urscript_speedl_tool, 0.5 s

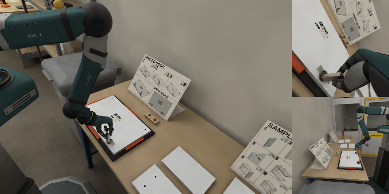R -125 673 525, 23 94 -24, 74 -1 67, 2, tips 15 35 124, 16 60 125, 7 45 63. Base. Camera 1562, 6 62 79, 100 -10 0

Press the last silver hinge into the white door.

speedl(in_tool([0.000, 0.000, -0.002, 0.00, 0.00, 0.00]), a=5)
rq_move(181)
set_thumb([-0.001, -0.045, 0.002])
set_index([-0.002, 0.048, 0.003])
set_middle([0.000, 0.000, 0.009])
set_base([0.000, 0.000, 0.000])
